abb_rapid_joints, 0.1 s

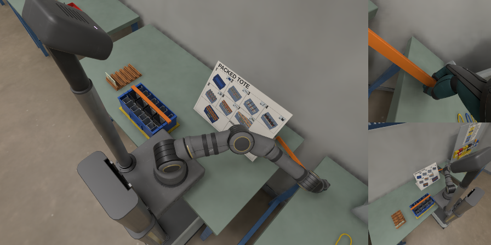R joints 30 71 -42 61 85 32 -68, 484 -483 25, 1 -13 -99, 84 -54 8, 0, tips 12 38 103, 17 44 105, 4 42 104. Torso joints 587. Base. Camera -130 -279 1031, 36 38 -85, 73 -68 0
MoveAbsJ [29.8,70.6,-42.3,60.8,85.3,32.0,-68.3], vmax, fine, tool0;
g_MoveTo 0.0;
Set_thumb [11.9,38.2,102.7];
Set_index [17.1,44.1,104.8];
Set_middle [3.5,42.0,104.1];
Set_torso [586.9];
Set_base [0.0,0.0,0.0];

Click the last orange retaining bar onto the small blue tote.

MoveAbsJ [30.4,70.6,-42.4,60.9,85.4,31.9,-68.1], vmax, fine, tool0;
Set_thumb [13.6,43.7,100.6];
Set_index [16.8,38.7,102.7];
Set_middle [3.8,40.3,103.8];
Set_base [0.1,0.0,0.0];
